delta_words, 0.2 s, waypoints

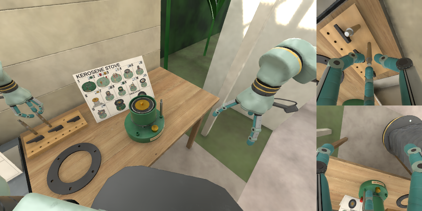R 297 378 283, 0 100 0, -84 0 -54, 142, tips 0 -82 147, 71 40 147, -71 41 147. L -623 486 420, 1 100 0, -68 0 73, 23, tips 0 20 146, 17 -9 146, -17 -10 146. Base. Camera 639, 0 72 69, 100 0 0

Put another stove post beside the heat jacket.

R right 0 tipaway 0i500500500m500500500 L away 1 tipaway 0 close 7t500496500i497502500m504502500 B500500500
